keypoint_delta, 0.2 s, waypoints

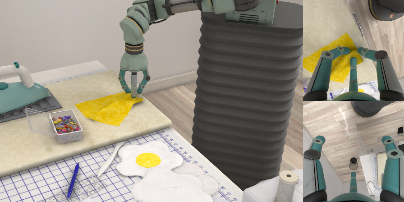R -14 530 1855, 0 100 0, -26 0 -97, 142, tips 0 -82 147, 71 41 147, -71 41 147. L -40 753 1395, 0 100 0, 84 0 54, 24, tips 0 20 146, 17 -10 146, -17 -10 146. Camera 797, 1 49 87, 100 -3 0

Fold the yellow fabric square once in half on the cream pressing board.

R500500500500500500500500500 L500498500506499504493499496t500505500i504497500m496497500
